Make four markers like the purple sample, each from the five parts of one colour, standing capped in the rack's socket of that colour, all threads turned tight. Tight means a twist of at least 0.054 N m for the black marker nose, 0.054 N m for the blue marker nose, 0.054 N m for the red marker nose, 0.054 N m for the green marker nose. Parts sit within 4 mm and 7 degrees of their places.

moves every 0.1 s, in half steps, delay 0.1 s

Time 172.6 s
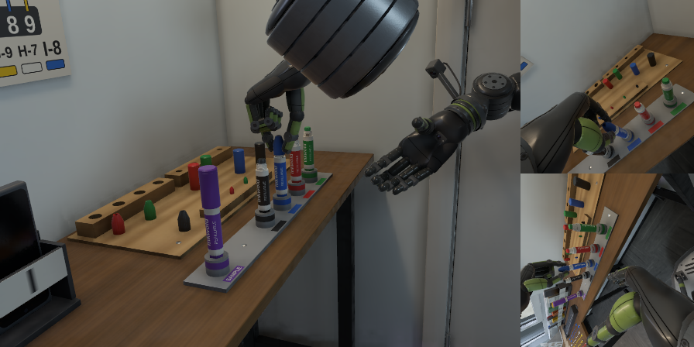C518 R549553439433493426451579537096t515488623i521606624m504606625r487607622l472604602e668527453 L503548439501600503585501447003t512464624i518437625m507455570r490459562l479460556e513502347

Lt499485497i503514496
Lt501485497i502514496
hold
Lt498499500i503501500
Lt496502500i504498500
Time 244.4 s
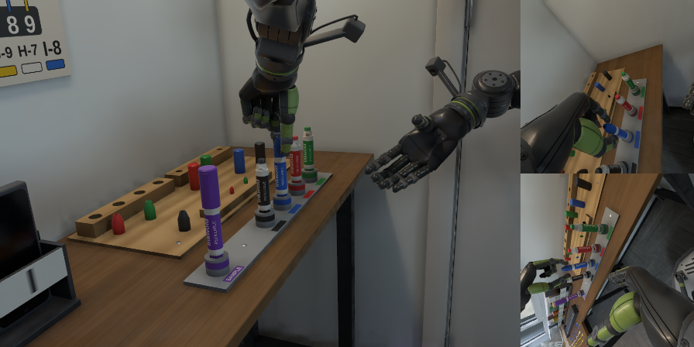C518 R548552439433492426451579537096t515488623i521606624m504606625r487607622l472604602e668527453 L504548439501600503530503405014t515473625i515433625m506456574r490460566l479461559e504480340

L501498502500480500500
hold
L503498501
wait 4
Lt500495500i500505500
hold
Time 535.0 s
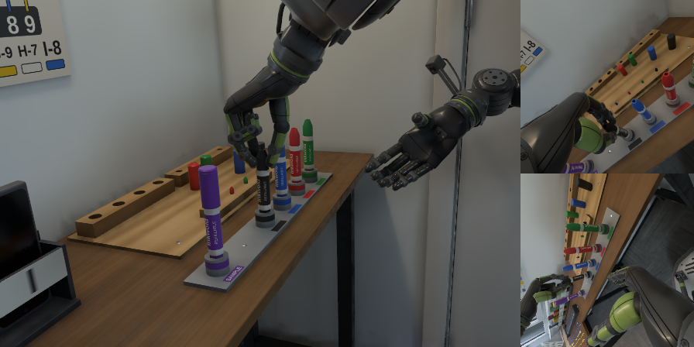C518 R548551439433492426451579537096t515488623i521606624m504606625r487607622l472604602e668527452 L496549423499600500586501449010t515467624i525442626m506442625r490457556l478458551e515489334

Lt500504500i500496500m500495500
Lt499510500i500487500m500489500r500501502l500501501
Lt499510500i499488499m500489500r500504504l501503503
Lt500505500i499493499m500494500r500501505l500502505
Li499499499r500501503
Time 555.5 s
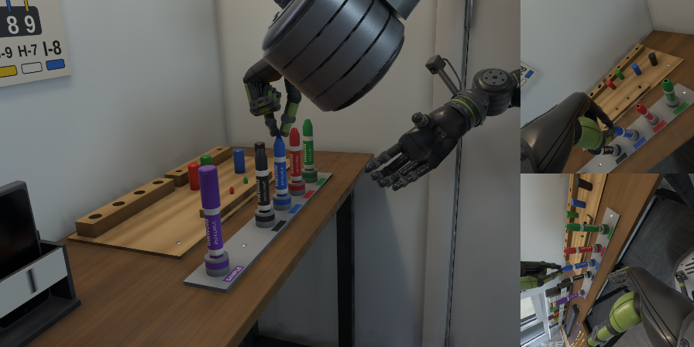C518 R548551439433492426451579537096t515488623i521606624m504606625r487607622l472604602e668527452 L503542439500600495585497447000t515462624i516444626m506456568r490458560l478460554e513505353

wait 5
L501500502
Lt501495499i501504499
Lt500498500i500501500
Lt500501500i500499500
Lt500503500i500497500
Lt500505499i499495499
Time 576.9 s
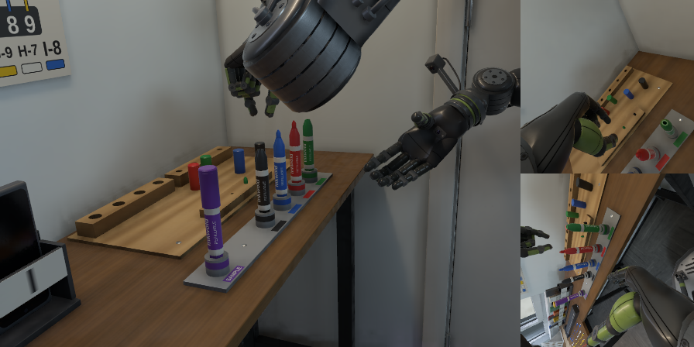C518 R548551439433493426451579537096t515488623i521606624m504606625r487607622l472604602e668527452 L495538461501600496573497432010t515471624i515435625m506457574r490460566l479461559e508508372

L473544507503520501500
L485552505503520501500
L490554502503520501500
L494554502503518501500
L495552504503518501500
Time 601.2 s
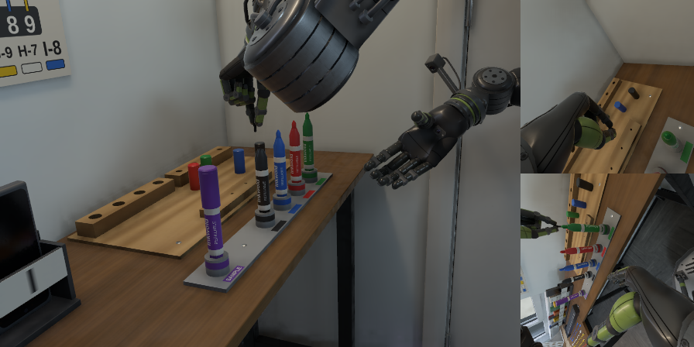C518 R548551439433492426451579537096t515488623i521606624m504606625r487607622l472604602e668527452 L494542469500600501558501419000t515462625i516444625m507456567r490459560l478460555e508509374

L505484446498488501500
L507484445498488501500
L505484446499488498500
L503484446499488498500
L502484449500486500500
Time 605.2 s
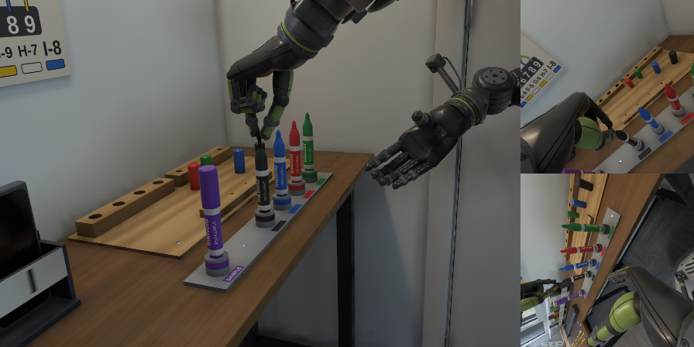C518 R548551439433492426451579537096t515488623i521606624m504606625r487607622l472604602e668527452 L496538423487599506583514446000t515462624i516444626m507456568r490459560l478460555e516486331

L501504502
L501502502
L501502502
L501502502
L503502501
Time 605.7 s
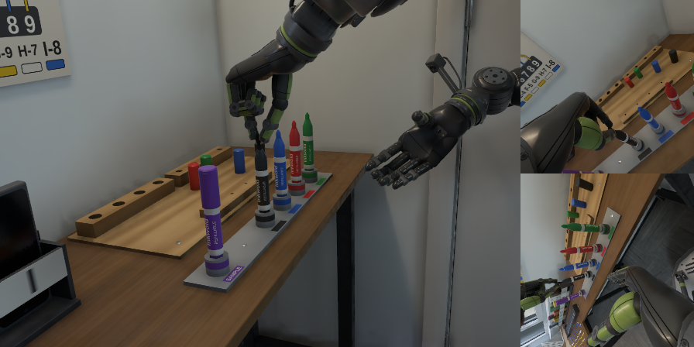C518 R548551439433492426451579537096t515488623i521606624m504606625r487607622l472604602e668527452 L496539423487599506583514446000t515462624i516444626m507456568r490459560l478460555e517487331

L503502501
L501502502
L501504502
hold
L501502502
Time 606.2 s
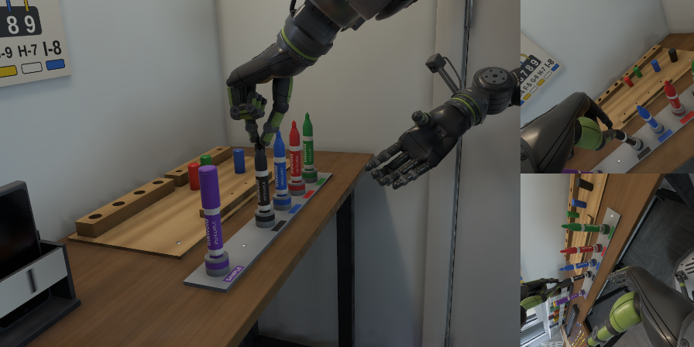C518 R548551439433492426451579537096t515488623i521606624m504606625r487607622l472604602e668527452 L496540423487599506583514446000t515462624i516444626m507456568r490459560l478460555e517488331

L499502503t501496499
L499502503
L501502502
L501502502
L501502502
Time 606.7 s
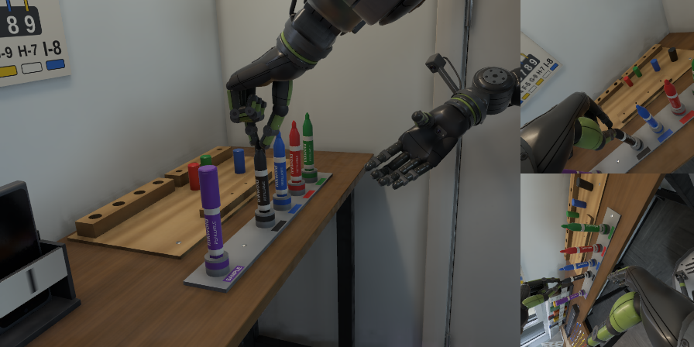C518 R548551439433492426451579537096t515488623i521606624m504606625r487607622l472604602e668527452 L496541423487599506583514446000t515462624i516444626m507456568r490459560l478460555e518488331

L501504502
L503504501
L503504501
Lt501494498i501506498m500500499
L501498502t501493498i501507498r500500499l500500499
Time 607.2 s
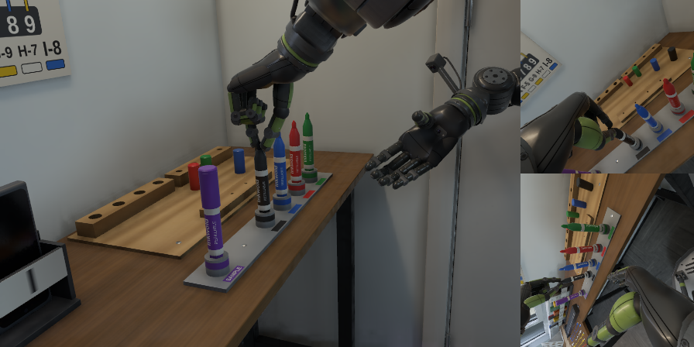C518 R548551439433492426451579537096t515488623i521606624m504606625r487607622l472604602e668527452 L496542423487599506583514446000t515462624i516444626m507456568r490459560l478460555e518489331

Li501508498m500500498r500499498
Lt501493498m500500498l500499498
Lm500500498r500499498
hold
hold
L501496502t501494499i501506498
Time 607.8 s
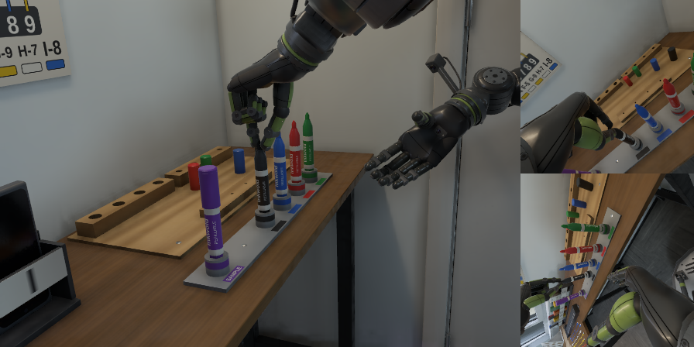C518 R548551439433492426451579537096t515488623i521606624m504606625r487607622l472604602e668527452 L496542423487599506583514446000t515462624i516445626m507456565r490458558l478459553e518489331

Lt501495499i501505498m500500501r500501501l501501501
L501496502
L501496502m500500502r500501502
L501494502l500500501
hold
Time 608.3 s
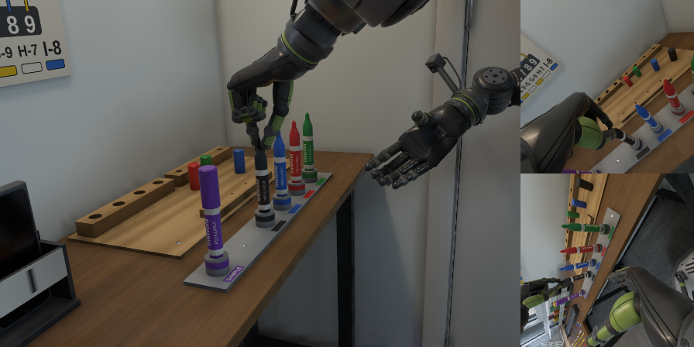C518 R548551439433492426451579537096t515488623i521606624m504606625r487607622l472604602e668527452 L496541423487599506583514446000t515462625i516445626m507456567r490459560l479460554e518488331

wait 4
L501500502
hold
L501502502
L501502502
L503502501
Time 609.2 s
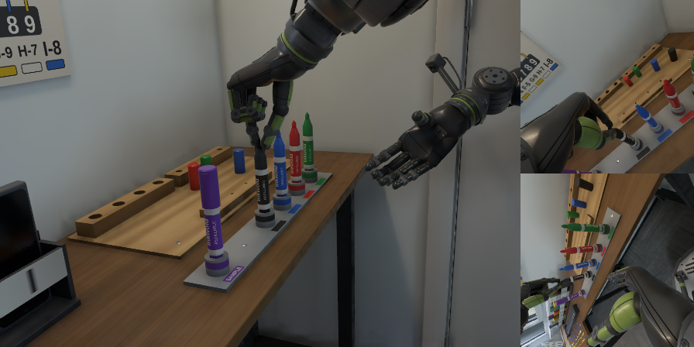C518 R548551439433492426451579537096t515488623i521606624m504606625r487607622l472604602e668527452 L496541423487599506583514446000t515462625i516445626m507456567r490459560l479460554e518488331

hold
L501500502
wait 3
Lt500497499i500502499
Lt500501500i500501500
Lt500502500i500498500
Lt500504500i500496500
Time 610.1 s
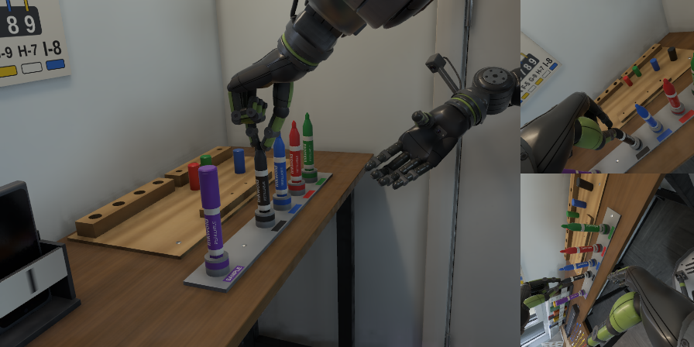C518 R548551439433492426451579537096t515488623i521606624m504606625r487607622l472604602e668527452 L496542423487599506583514446000t515463625i516444626m507456568r490459560l479460554e518489331

Lt500509500i499491500m500500502r500500502l500500501
Ll500500502
Lt500505500i499496500m500500502r500500503l500500503
Lm500500502l500500502
Lt500499500m499500502r500500502l500500502
Lm499500502r500501503l501501502
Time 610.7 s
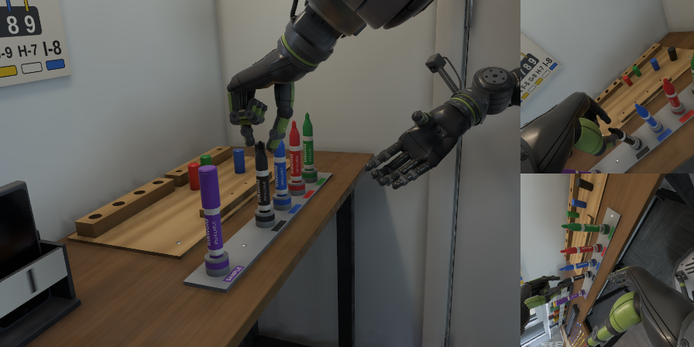C518 R548551439433492426451579537096t515488623i521606624m504606625r487607622l472604602e668527452 L496542423487599506583514446011t515471625i515436626m507456571r490459563l478460557e518489331

Lm500500502
Lm500500502
Lm500500502
Ll500500501
hold
L501494502
L501488502
L501480502
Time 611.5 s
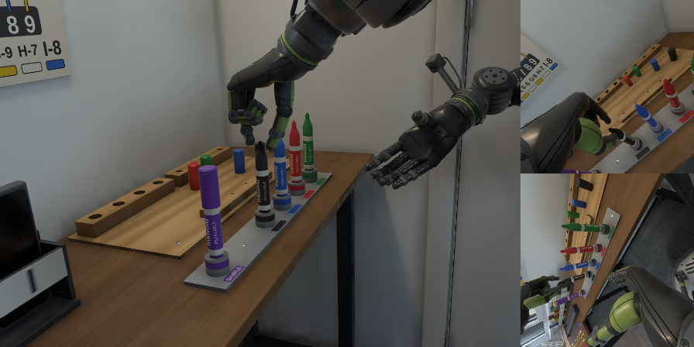C518 R548551439433492426451579537096t515488623i521606624m504606625r487607622l472604602e668527452 L496541423487599506583514446010t515471625i515436626m506456574r490460566l479461560e518489331

L501474502
L498472505
L492472512
L485480520499500498500
L478490529498500496500
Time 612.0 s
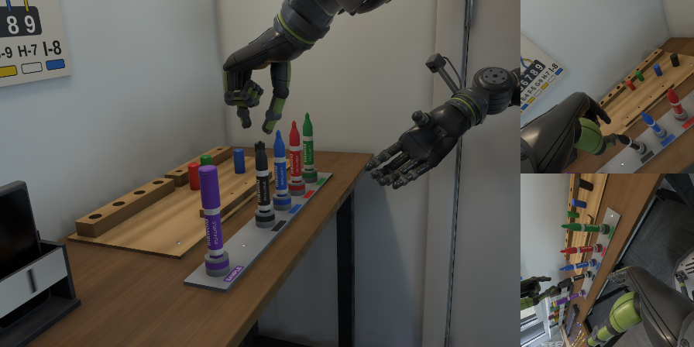C518 R548551439433492426451579537096t515488623i521606624m504606625r487607622l472604602e668527452 L494534426488599506583514446010t515471625i515436626m506456574r490460566l479461560e515487333

L473498538
L471500543499500498500
L470500546498500496500
L468500551
L467500554498502496500
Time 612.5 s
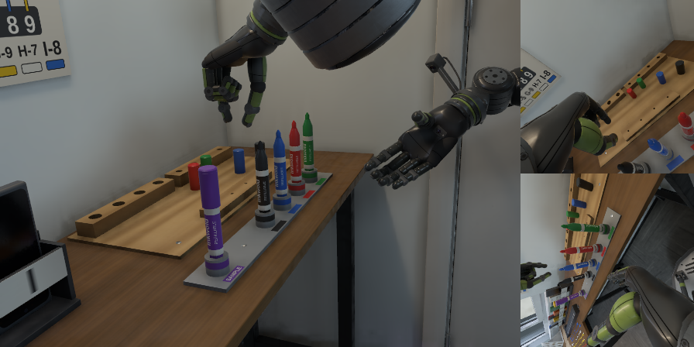C518 R548551439433493427451579537096t515488623i521606624m504606625r487607622l472604602e668527452 L487535436491599504584510446010t515471625i515436626m506456574r490460566l479461560e512496342

L467502554498502496500
L466508552498500496500
L466514552
L467522549499500498500
L468528547499502498500
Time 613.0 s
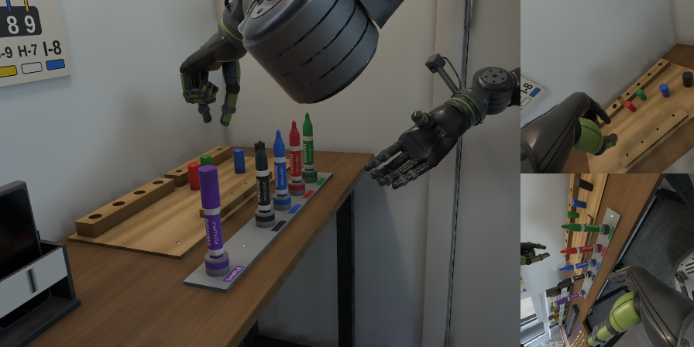C518 R548551439433493427451579537096t515488623i521606624m504606625r487607622l472604602e668527452 L477538450494600503584506445010t515471625i515436626m506456574r490460566l479461560e509504358

L470532541498502496500
L474532540
L475530539499500498500
L477530538499500498500e495506539
L480528535499500498500
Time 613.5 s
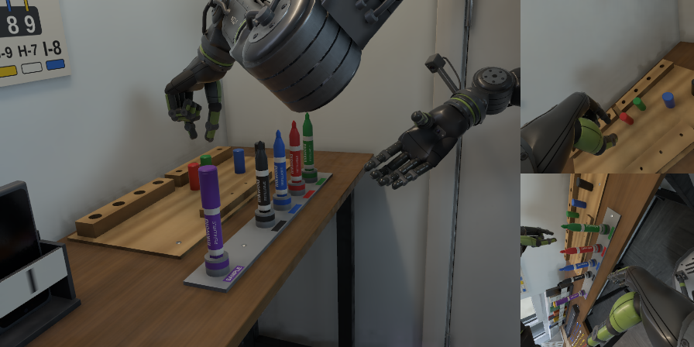C518 R548551439433493427451579537096t515488623i521606624m504606625r487607622l472604602e668527452 L469547461498600501583502444010t515471625i515436626m506456574r490460566l479461560e508508371

L483526531499500498500
L484522529
L484520524500500500500
L488514518
L495504509500500500500
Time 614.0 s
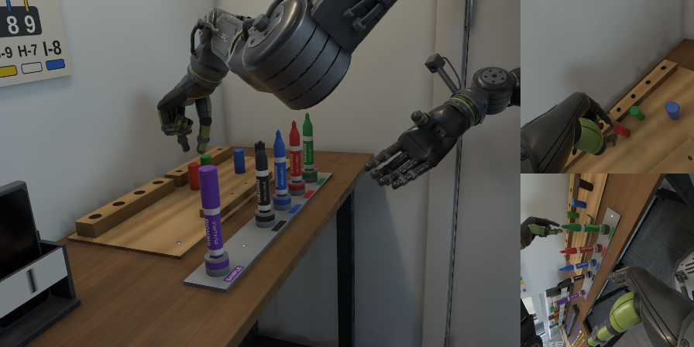C518 R548551439433492427451579537096t515488623i521606624m504606625r487607622l472604602e668527452 L463554469500600500583500444010t515471625i515436626m506456574r490460566l479461560e508510382

hold
hold
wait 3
L504496498
hold
hold
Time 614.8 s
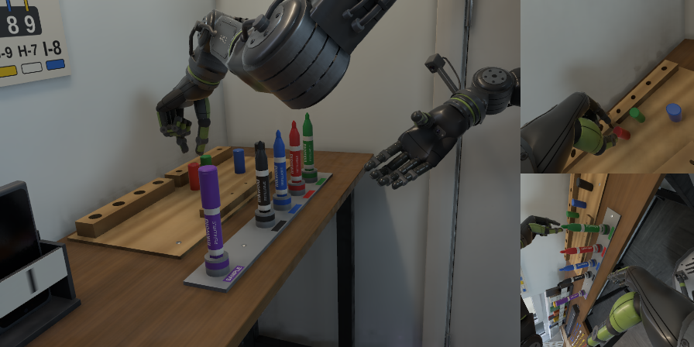C518 R548551439433492426451579537096t515488623i521606624m504606625r487607622l472604602e668527452 L464554469500600500583500444010t515471625i515436626m506456574r490460566l479461560e508510382

L502498499
hold
Lt500501500i500498500m500500501
Lt500510501i500488502m499500510
Lt500524502i503473502m498489533
Lt500535499i507465499m498459547
Lt500532497i506474497m500446539
Li506485496m502452517
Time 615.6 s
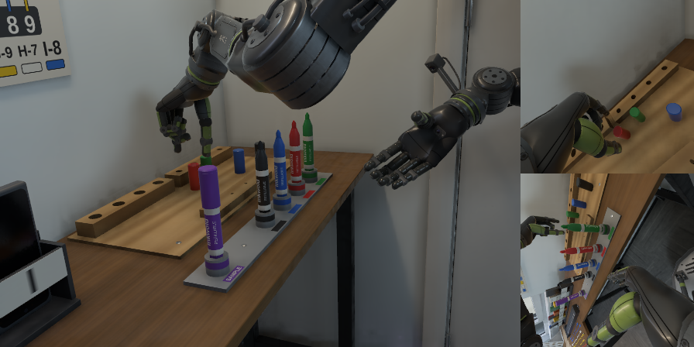C518 R548551439433492426451579537096t515488623i521606624m504606625r487607622l472604602e668527452 L463555469500600500583500444051t515493627i518409628m504445608r490460566l479461560e508510382

Lm502473502
Lm501488499
hold
hold
hold
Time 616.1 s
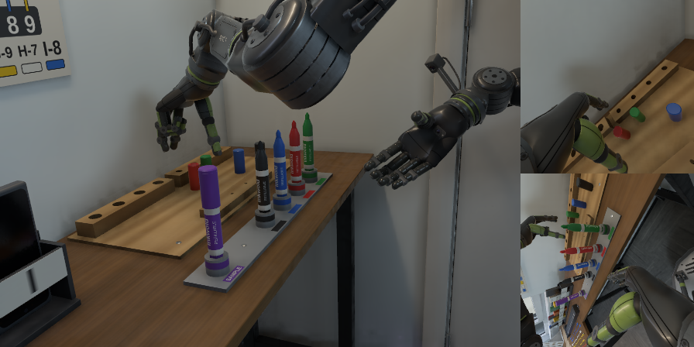C518 R548551439433492426451579537096t515488623i521606624m504606625r487607622l472604602e668527452 L463555469500600500583500444096t515512623i523398626m506394625r490460566l479461560e508510382

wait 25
L503498501t500498501i500499500m500502500
L503504501t500483501i500509499m500513500
L503510501t500484501
L502516499i500509499m500512500
L502518499t501495500i500511500m500512500
L502518499t500498498i500514500m500512500
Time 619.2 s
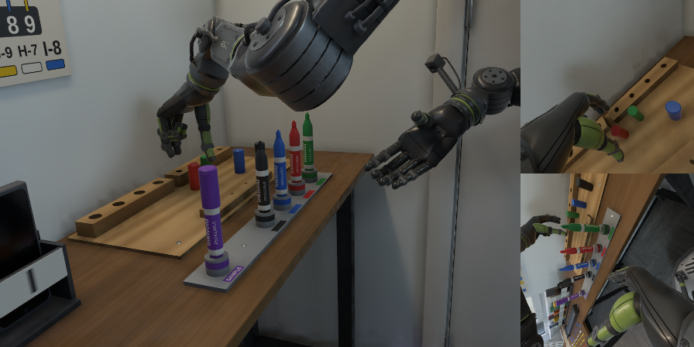C518 R548551439433492426451579537096t515488623i521606624m504606625r487607622l472604602e668527452 L463558469500600500583500444072t515495627i523409625m506408625r490460566l479461560e508510383

L500518500t500499498i500513500m500512500
L501518502500502500500t500490500i500511500m500512500
L503518501t500488500i500505500m500505500
L503514501t500489500i500504500m500505500
L502512499t500500499i500501500m500501500
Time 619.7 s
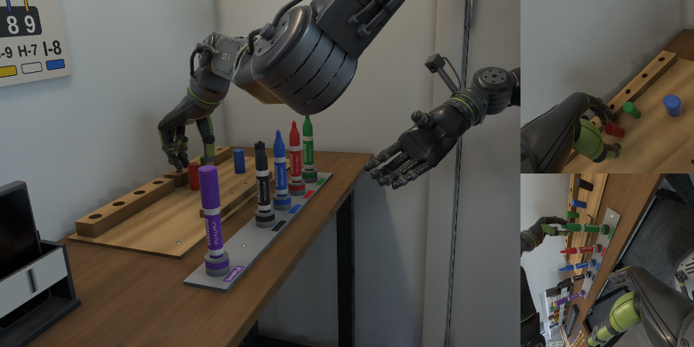C518 R548551439433492426451579537096t515488623i521606624m504606625r487607622l472604602e668527452 L463564470500600500582500443043t515484624i523426625m506425625r490460566l479461560e510512383

L503506501t500498500i500504500m500504500r500500499l500500499
L503500501t500496500i500501500m500502500r499500500
Lt500495500r500500501
Lt500499500r500500501
Lt500496499i500504499m500503499r500500499
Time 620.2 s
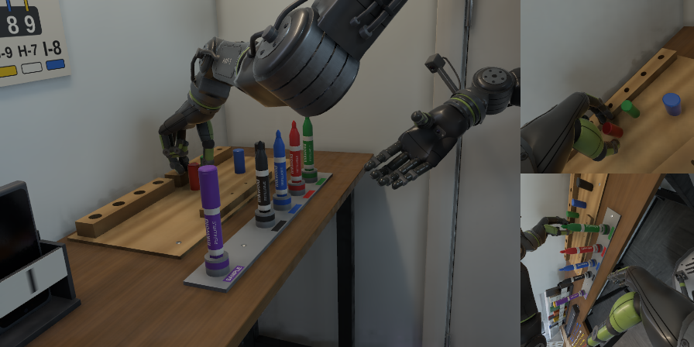C518 R548551439433492426451579537096t515488623i521606624m504606625r487607622l472604602e668527452 L463565470500600500582500443037t515480624i523428625m506428625r490460566l479461559e510512383

Lt500495500i500505500m500505500r500500499l500500501
hold
Lt500497501i500503501m500504501r500500501
Lt500497500i500504500m500504500
Lt500496500i500505500m500505500
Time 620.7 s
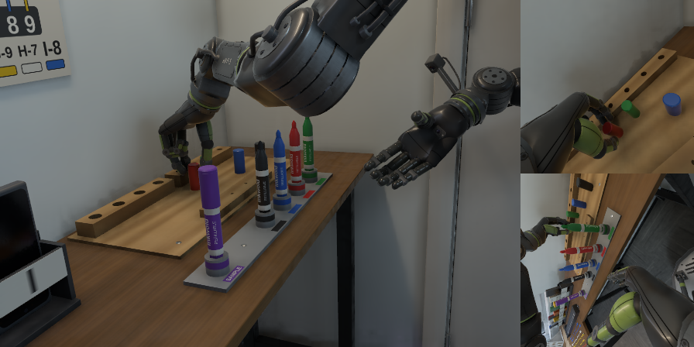C518 R548551439433492426451579537096t515488623i521606624m504606625r487607622l472604602e668527452 L463565470500600500582500443027t515475625i523434626m506434625r490460566l479461560e510512383

Lt500495500i500506500m500505500
Lt500496500i500505500m500505500
Lt500495500i500505500m500505500
Lt500499500i500501500m500501500
Lt500492498i500503499m500502499r500500499l500500499
Lt501486496i499506498m500505497r500500497l500500497
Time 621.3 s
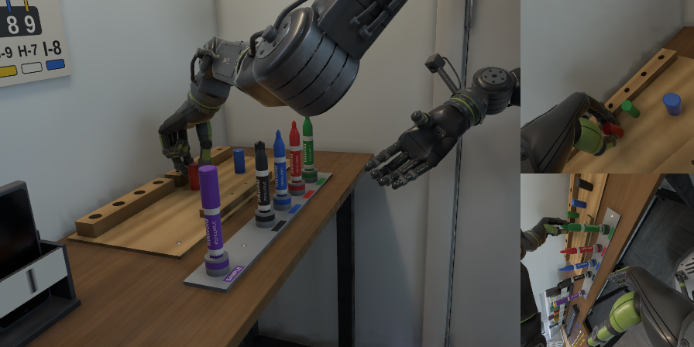C518 R548551439433492426451579537096t515488623i521606624m504606625r487607622l472604602e668527452 L463565470500600500582500443017t515472625i524440626m506440626r490460566l479461560e510512383

Lt501482494i499509497m500508496l501500497
Lr500500497
Lt501483495i498510497m500509497r500500497l501499497
Lm500509496
Lr500500497l500500498
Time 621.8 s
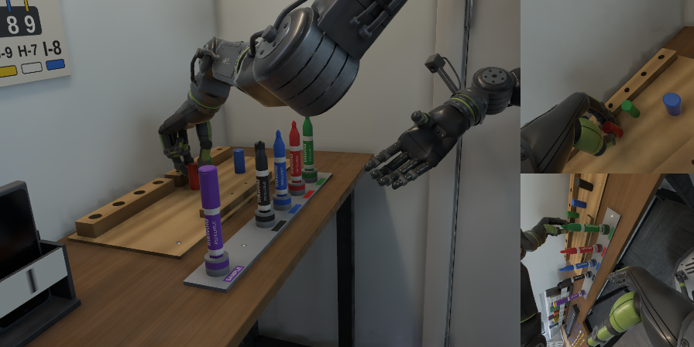C518 R548551439433492426451579537096t515488623i521606624m504606625r487607622l472604602e668527452 L463565470500600500582500443014t516469624i524441626m506440625r490460562l479460556e510512383

Lr500500497l500500498
hold
Lr500499497l500499498
hold
hold
Lm499508497r500499499l500499499
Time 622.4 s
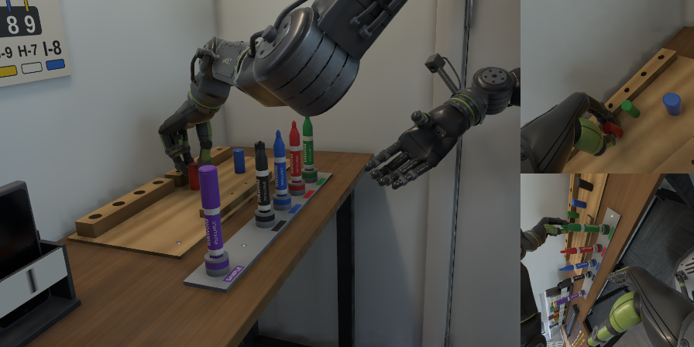C518 R548551439433492426451579537096t515488623i521606624m504606625r487607622l472604602e668527452 L463565470500600500582500443014t516470624i524441626m507440625r490459557l479459552e510512383

hold
hold
L502492499r500499499l500500499
L502486499
L500476500
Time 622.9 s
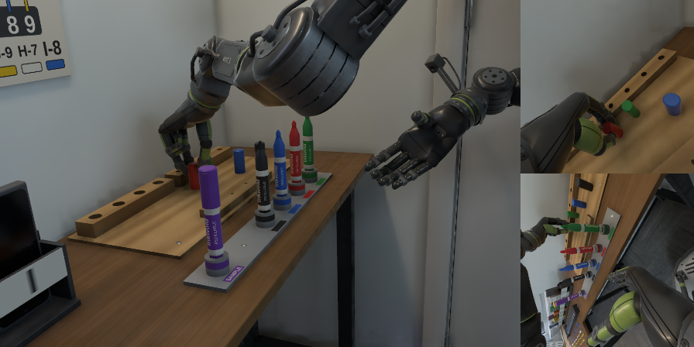C518 R548551439433492426451579537096t515488623i521606624m504606625r487607622l472604602e668527452 L463564469500600500582500443014t515470624i524441626m506440625r490458556l478458551e510512383

L501466502
L501456502
L502448499
L502450499
L503456501
